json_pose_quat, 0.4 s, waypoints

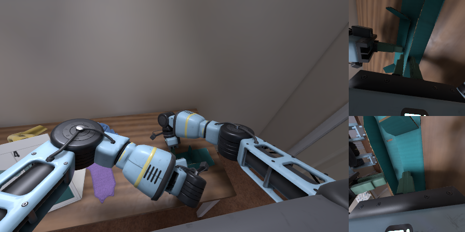R 454 -59 24, -61 -6 -79, 78 9 -62, 0. L 391 -63 57, 61 6 -79, -79 -7 -61, 16. Base. Camera 171 -14 587, 72 -12 -68, -17 -99 0
{"right": {"position": [0.454, -0.059, 0.024], "rotation": [0.221, -0.629, -0.706, 0.239], "gripper": 0.000}, "left": {"position": [0.391, -0.063, 0.057], "rotation": [0.239, -0.700, 0.638, -0.215], "gripper": 0.016}, "base": [0.000, 0.000, 0.000]}

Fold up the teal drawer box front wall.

{"right": {"position": [0.451, -0.059, 0.020], "rotation": [0.220, -0.630, -0.705, 0.242]}, "left": {"position": [0.404, -0.061, 0.035], "rotation": [0.242, -0.699, 0.636, -0.221], "gripper": 0.000}}
